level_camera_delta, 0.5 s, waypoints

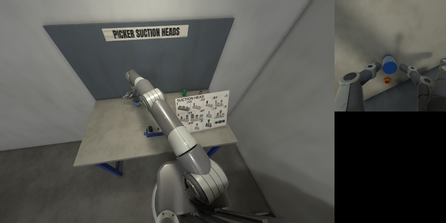R -285 762 730, -10 99 4, -93 -11 36, 49, tips 0 -37 176, 30 125 157, 0 35 178, -30 125 157. Base. Head -7 52. Camera 819, 0 78 62, 100 0 0

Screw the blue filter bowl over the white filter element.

R500500500500500500480t500509500i500499501m500490500r500500500 B500500500
